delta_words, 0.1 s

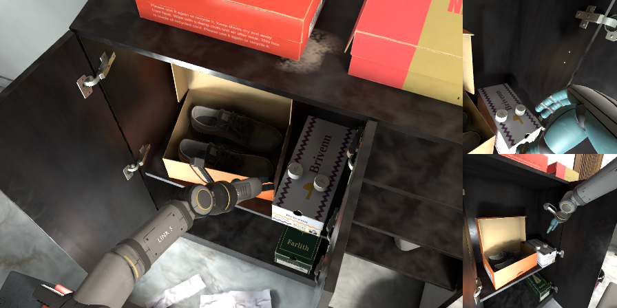R -22 1082 515, 2 88 47, 99 -6 8, 52, tips 13 7 105, 18 72 106, 3 71 105. Camera 1424, -5 88 48, 100 6 0

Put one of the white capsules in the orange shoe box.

R down 24 open 1t499500500i500500500
